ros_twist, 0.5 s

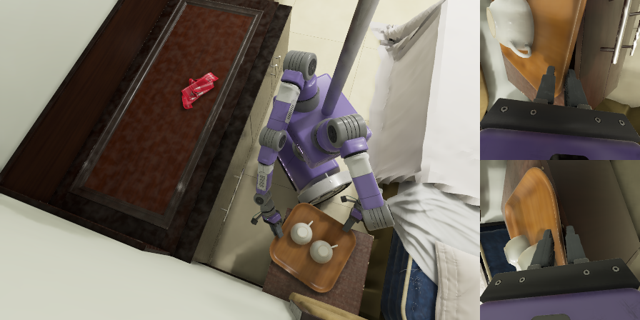R 386 351 19, 0 77 -64, 35 -60 -72, 23. L 74 468 24, 63 37 -68, -59 -34 -73, 20. Camera 525 489 1478, -9 -37 -93, -90 42 -8

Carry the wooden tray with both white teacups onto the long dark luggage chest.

right_twist: {linear: {x: -0.002, y: 0.002, z: -0.002}, angular: {x: 0.00, y: 0.01, z: 0.00}}
right_gripper: {position: 0.000}
left_twist: {linear: {x: -0.003, y: -0.001, z: -0.010}, angular: {x: -0.01, y: 0.00, z: 0.00}}
left_gripper: {position: 0.000}
